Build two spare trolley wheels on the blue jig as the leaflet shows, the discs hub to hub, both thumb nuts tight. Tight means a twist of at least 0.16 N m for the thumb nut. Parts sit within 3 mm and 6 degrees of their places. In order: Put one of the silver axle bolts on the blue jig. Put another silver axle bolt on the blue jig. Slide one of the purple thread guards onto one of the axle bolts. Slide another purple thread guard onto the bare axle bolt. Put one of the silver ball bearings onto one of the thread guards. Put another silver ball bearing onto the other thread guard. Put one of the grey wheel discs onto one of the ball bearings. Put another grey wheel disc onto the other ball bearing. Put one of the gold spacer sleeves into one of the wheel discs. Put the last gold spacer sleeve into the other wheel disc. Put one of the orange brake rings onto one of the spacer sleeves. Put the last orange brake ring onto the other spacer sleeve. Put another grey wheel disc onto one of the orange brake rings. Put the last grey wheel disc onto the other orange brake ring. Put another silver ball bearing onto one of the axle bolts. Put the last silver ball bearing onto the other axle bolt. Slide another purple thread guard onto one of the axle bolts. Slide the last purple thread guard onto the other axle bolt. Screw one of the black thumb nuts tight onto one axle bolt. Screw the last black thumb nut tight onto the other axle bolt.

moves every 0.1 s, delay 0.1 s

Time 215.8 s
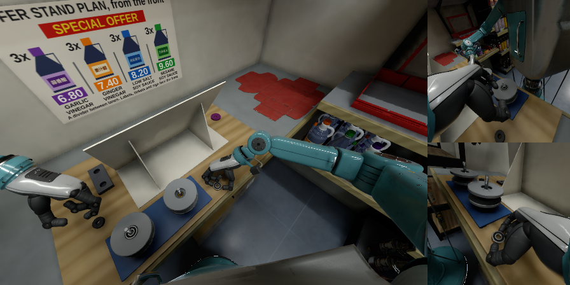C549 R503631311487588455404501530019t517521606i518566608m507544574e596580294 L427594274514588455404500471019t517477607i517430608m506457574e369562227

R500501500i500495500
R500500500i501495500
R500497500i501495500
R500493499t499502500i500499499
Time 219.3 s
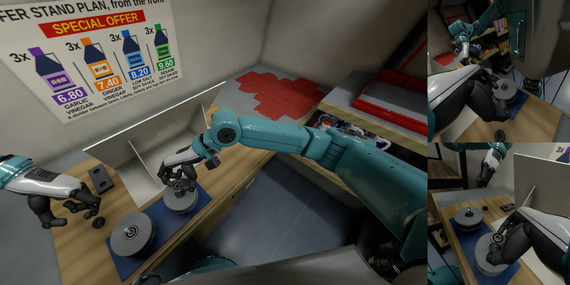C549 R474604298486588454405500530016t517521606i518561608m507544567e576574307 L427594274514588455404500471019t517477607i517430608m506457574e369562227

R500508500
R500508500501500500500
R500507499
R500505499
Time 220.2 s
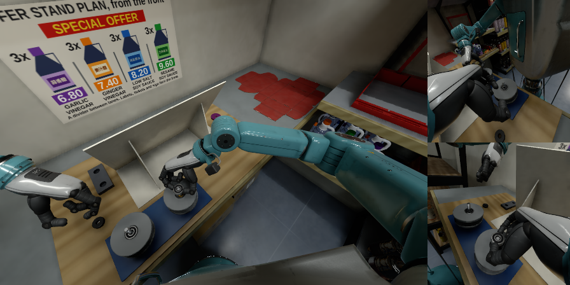C549 R474608298486588455405500530016t517521606i518561608m507544567e576576306 L427594274514588455404500471019t517477607i517430608m506457574e369562227

R500517500i500499500
R500513500t500499500i500501500
R500507500t500498500
Rt500497500i500502500
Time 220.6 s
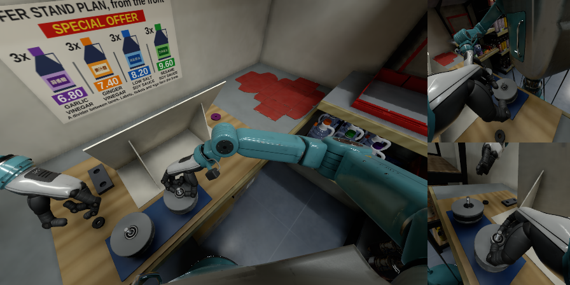C549 R474614298485588455405499530017t517521607i518562609m507544567e576579304 L427594274514588455404500471019t517477607i517430608m506457574e369562227

Rt498497500i499503500
R501501499t498494502i499509500m500500501
R503499499t497492504i498516500m500500504
R505497499t498495501i498513499m500500505
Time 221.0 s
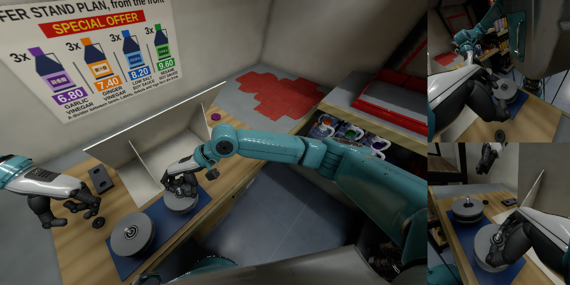C549 R474614298485588455405499530021t517518607i517565608m507544567e576579304 L427594274514588455404500471019t517477607i517430608m506457574e369562227

R504495499i499506499
R502495499t500504498i500495500m500500504
R500496500t502511499i501489501
R499497500t502513499i501488501
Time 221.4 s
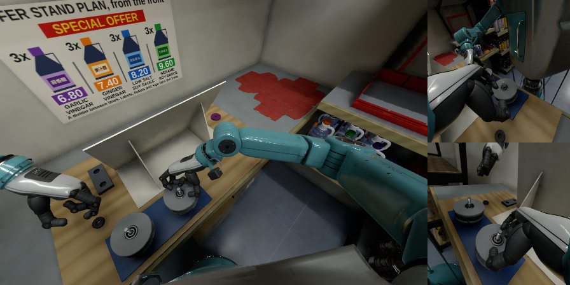C549 R475613297486588455405500530030t515514608i516576607m507544572e577578304 L427594274514588455404500471019t517477607i517430608m506457574e369562227

R500499500i501495500
R500501500t501507499i500496499
R500504500t501505500
R500505500t500496500i501497499
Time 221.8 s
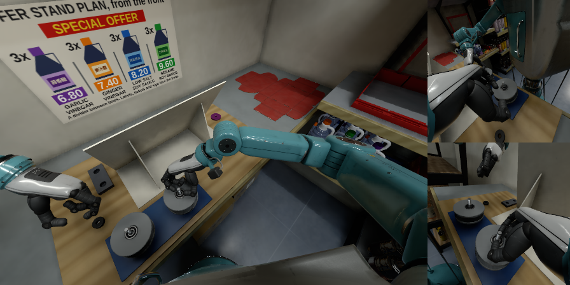C549 R475612298486588455405499530012t517527607i517566608m507544574e577578305 L427594274514588455404500471019t517477607i517430608m506457574e369562227

R500506500t500496499i501496499m500500499
R500505500t500501499i500499500m500500501
R500504500t500501499m499500500
Rt500504499i500498499m500500499
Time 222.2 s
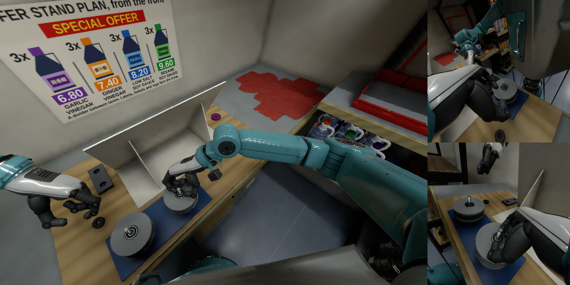C549 R475614297486588455405500530012t517526606i518562607m507544574e577579304 L427594274514588455404500471019t517477607i517430608m506457574e369562227

Rt500502501i500501501m499500500
Rt500501500i500499500
Rt500503500i500498500m500500498
Rt500503499i500497499m501500497
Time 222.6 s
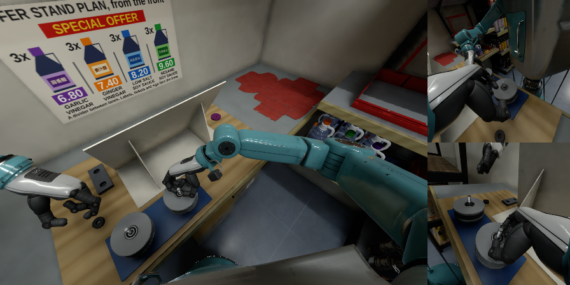C549 R475615298486588455405499530008t518530606i518562607m506543574e577579304 L427594274514588455404500471019t517477607i517430608m506457574e369562227

Ri500498499
R500498500t500499500i500501500m500500499
R500494500t500498501i500504501m500500502
R500490500t499492502i498510501
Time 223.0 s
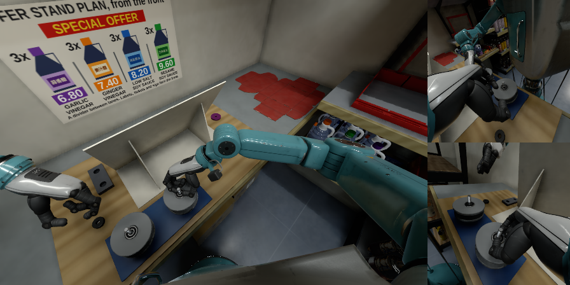C549 R475614298486588455405500530005t518532605i518560606m507543571e577579304 L427594274514588455404500471019t517477607i517430608m506457574e369562227

R500487501t499492502
R501482503m500500502
R502479507t500498500
R503483512i500501500
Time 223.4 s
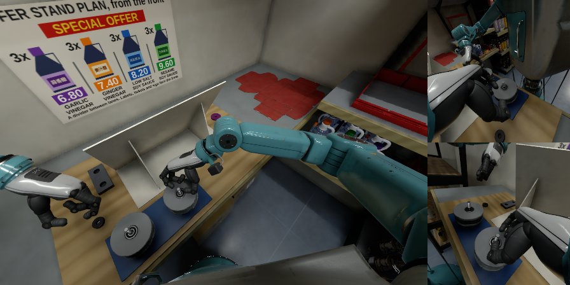C549 R476608298485588455405499530018t517524607i517569607m507543573e577576305 L427594274514588455404500471019t517477607i517430608m506457574e369562227

R504489514
R503495509
R501499503
hold
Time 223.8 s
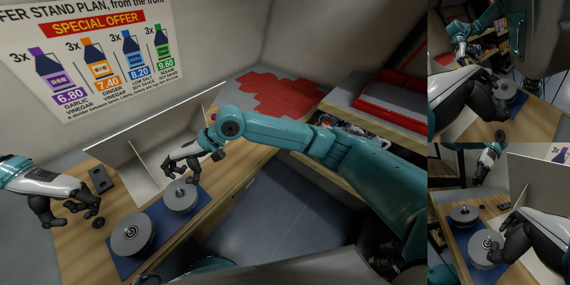C549 R477604303486588455405499530018t517524607i517570607m507543574e578573307 L427594274514588455404500471019t517477607i517430608m506457574e369562227

hold
Re499505498
Re495518492
Re490529485
Re487533482
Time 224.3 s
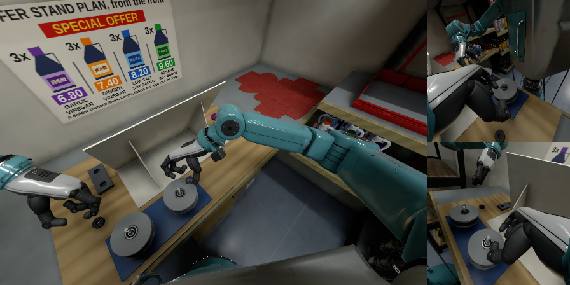C549 R477604303486588455404499530018t517524607i517570607m507543574e577576305 L427593274514588455404500471019t517477607i517430608m506457574e369562227

Re484532481
Re481531479
R500500500500500500500e478528478
Re476526477
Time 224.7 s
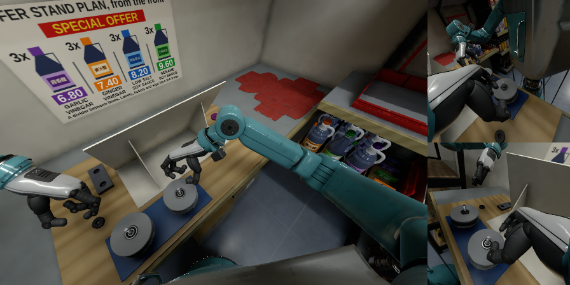C549 R477604303485588455405499530018t517524607i517570607m507543574e570590297 L427593274514588455404500471019t517477607i517430608m506457574e369562227

Re479520482
hold
hold
hold
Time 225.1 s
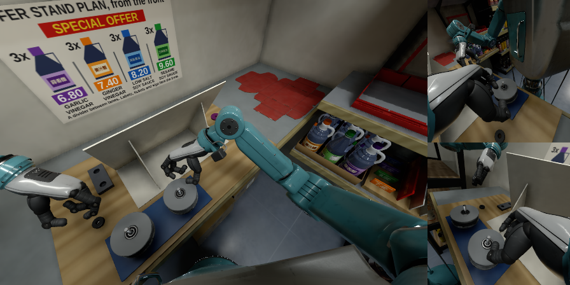C549 R477604303485588455405499530018t517524607i517570607m507543574e563598290 L427593274514588455404500471019t517477607i517430608m506457574e369562227

hold
R512498498 L491499508500496500500
R525497497500499500500 L481497516500492500500
R537497495500498500500 L473496524500489500500
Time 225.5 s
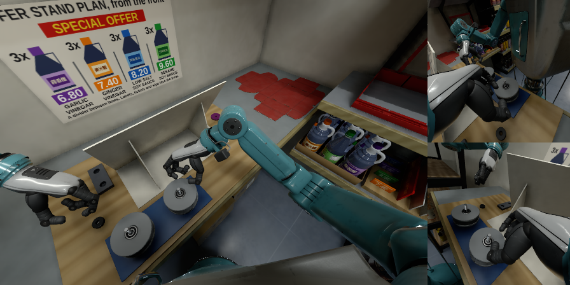C549 R480603302485588455405499530018t517524607i517570607m507543574e564598290 L424593276516588456405500467019t517477607i517430608m506457574e369562227

R544497493500497500500 L468497528500487500500
R548497493500497500500 L466498530500486500500
R549498493499497499500e538499484 L465499531500485501500
R549500492499497499500 L465500531500485501500
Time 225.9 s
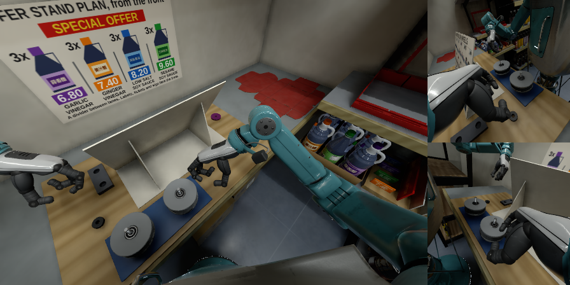C549 R499602300487588455404499526018t517524607i517570607m507543574e579598286 L411592288524588459414501450019t517477607i517430608m506457574e369562228

R548500492500497499500 L465500530500485501500
R549500493500497499500 L465501531500485501500
R549501493499497500500 L466501530500486501500
R549501493499497500500 L471502526500488501500
